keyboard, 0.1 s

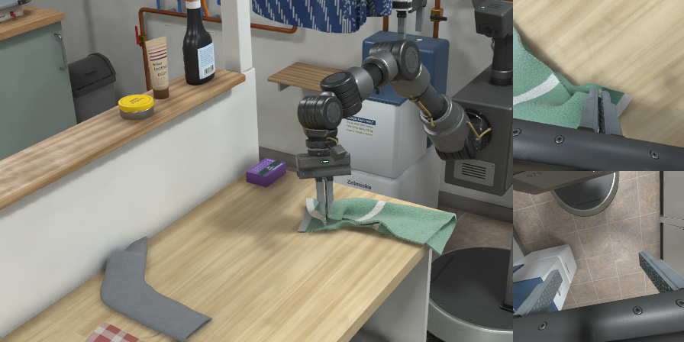R 424 673 2234, 0 100 0, -57 0 -82, 110. L 115 827 1475, 3 96 -28, -100 1 -10, 4. Camera 879, -2 44 90, 100 4 0

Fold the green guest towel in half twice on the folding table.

L> x4
